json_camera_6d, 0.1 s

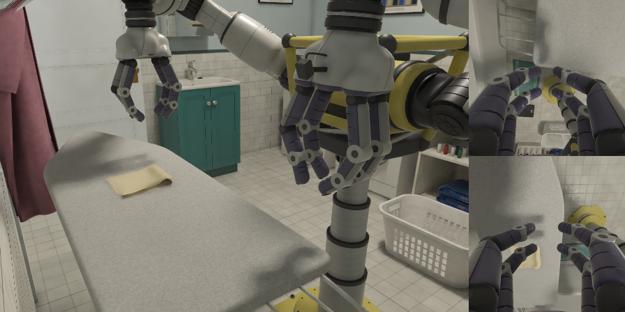R -257 -137 1080, 1 94 34, 83 -20 52, 53, tips 29 -39 235, 29 39 235, -29 39 235, -29 -39 234. L 158 31 626, -9 94 32, -65 -30 70, 24, tips 29 25 235, 29 -25 234, -29 -25 234, -29 25 234. Camera 1253, -1 -94 -33
{"right": {"position": [-0.257, -0.137, 1.080], "rotation": [-0.553, -0.276, 0.786, 0.833, -0.195, 0.518], "gripper": 0.053, "thumb": [0.029, -0.039, 0.235], "index": [0.029, 0.039, 0.235], "middle": [-0.029, 0.039, 0.235], "ring": [-0.029, -0.039, 0.234]}, "left": {"position": [0.158, 0.031, 0.626], "rotation": [-0.755, 0.147, -0.639, -0.650, -0.300, 0.698], "gripper": 0.024, "thumb": [0.029, 0.025, 0.235], "index": [0.029, -0.025, 0.234], "middle": [-0.029, -0.025, 0.234], "ring": [-0.029, 0.025, 0.234]}}

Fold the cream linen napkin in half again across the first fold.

{"done": true}
